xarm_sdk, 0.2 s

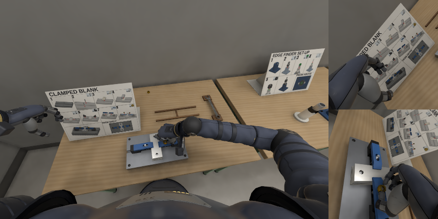R 355 -10 85, -4 -2 -100, 37 93 -3, 9, tips 18 30 106, 19 64 107, 6 44 72, -10 41 64, -22 40 58. L 351 430 273, 0 0 -100, -98 18 0, 49, tips 15 -15 124, 24 -78 125, 6 -79 125, -10 -40 66, -21 -39 60. Base. Camera 124 -1 680, 59 -1 -80, -1 -100 0
right.set_servo_cartesian([355.1, -10.3, 84.7, -178.3, -1.8, 158.4])
right.set_gripper_position(84)
right.move_thumb(18.2, 29.8, 106.2)
right.move_index(18.9, 64.1, 107.5)
right.move_middle(6.2, 44.4, 71.9)
right.move_ring(-9.7, 40.5, 64.4)
right.move_little(-21.6, 39.7, 57.9)
left.set_servo_cartesian([351.2, 429.6, 272.6, -179.9, -0.2, -100.1])
left.set_gripper_position(432)
left.move_thumb(14.9, -14.5, 124.4)
left.move_index(23.5, -78.2, 125.4)
left.move_middle(6.4, -78.6, 125.1)
left.move_ring(-9.7, -40.4, 66.1)
left.move_little(-21.4, -38.8, 59.5)
base.move(0.0, 0.0, 0.0)

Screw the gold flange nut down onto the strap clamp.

right.set_servo_cartesian([355.2, -10.3, 84.6, -178.3, -1.8, 158.4])
right.set_gripper_position(58)
right.move_thumb(6.2, 31.8, 106.2)
right.move_index(29.9, 61.1, 107.5)
right.move_middle(6.1, 44.4, 71.1)
right.move_ring(-9.7, 40.5, 63.9)
right.move_little(-21.4, 39.7, 58.0)
left.set_servo_cartesian([351.2, 429.4, 272.7, -179.9, -0.2, -100.3])
left.set_gripper_position(434)
left.move_thumb(15.0, -14.6, 124.4)
left.move_index(23.4, -78.1, 125.3)
left.move_middle(6.4, -78.4, 125.0)
left.move_ring(-9.7, -40.6, 65.6)
left.move_little(-21.2, -38.6, 59.7)
